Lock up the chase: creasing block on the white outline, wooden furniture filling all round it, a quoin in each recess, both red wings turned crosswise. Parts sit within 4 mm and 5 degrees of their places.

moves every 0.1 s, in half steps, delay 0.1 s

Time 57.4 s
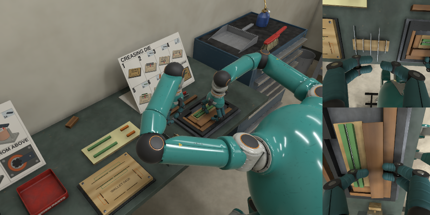C541 R560719488492599507568510428027t500476630i512520631m488520631e622667532 L512688448500600500573500568015t500517630i512485631m488484631e494649379

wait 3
Rt500504498i500497499m500497499
Rt500501500i500499500m500499500
R500496500t500498500i500502500m500502500
R500490500t500497500i500503500m500503500
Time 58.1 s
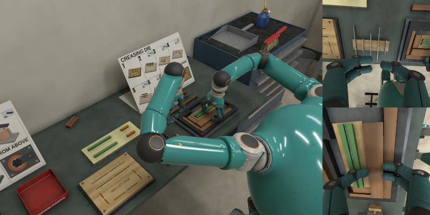C541 R560719488492599507568510428028t500476630i512520631m488520631e622667532 L512688448500600500573500568015t500517630i512485631m488484631e494649379

R503470510498496498500t500494500i500507500m500507500
R507452529495492493500t500493500i500510499m500510499
R518454565495484491500
R528468598495474491500i500504500m500504500
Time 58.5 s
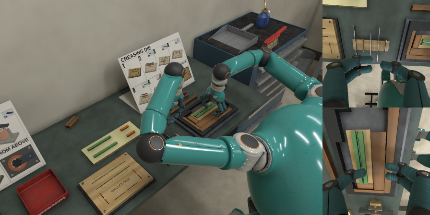C541 R561712492495600504572507431042t500469630i512528631m488528631e624664532 L512688448500600500573500568015t500517630i512485631m488484631e494649379

R532484619495468493500
R533492623495464493500
R536496621498462496500
R536496621500462498500
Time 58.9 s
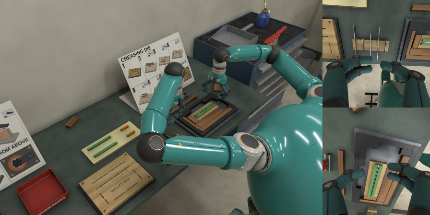C541 R569708521500600500588500453046t500467630i512531631m488531631e641664540 L512688448500600500573500568015t500517630i512485631m488484631e494649379

R534498619500464500500
R530502618502464500500
R529516610502468500500
R529530596502474500500
